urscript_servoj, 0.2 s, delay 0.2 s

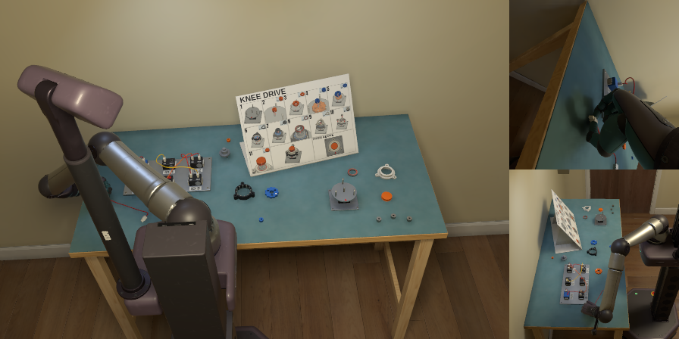R joints -47 82 26 54 108 -86 -79, 458 383 3, -13 -49 -86, 93 -36 7, 0, tips 17 35 106, 19 53 108, 7 45 62, -11 43 56, -22 42 51. Torso joints 794. Base. Camera -791 -227 1429, 69 4 -72, -1 -100 -7
servoj([-0.8155, 1.4335, 0.4510, 0.9417, 1.8876, -1.5094, -1.3739])
rq_move(255)
set_thumb([0.017, 0.035, 0.106])
set_index([0.019, 0.053, 0.108])
set_middle([0.007, 0.045, 0.062])
set_ring([-0.011, 0.043, 0.056])
set_little([-0.022, 0.042, 0.051])
set_torso([0.794])
set_base([0.000, 0.000, 0.0000])

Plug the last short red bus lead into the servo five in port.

servoj([-0.8156, 1.4433, 0.4526, 0.9256, 1.8879, -1.5048, -1.3782])
rq_move(254)
set_thumb([0.018, 0.040, 0.104])
set_index([0.020, 0.048, 0.105])
set_middle([0.007, 0.046, 0.062])
set_ring([-0.011, 0.043, 0.055])
set_base([0.000, 0.000, 0.0003])
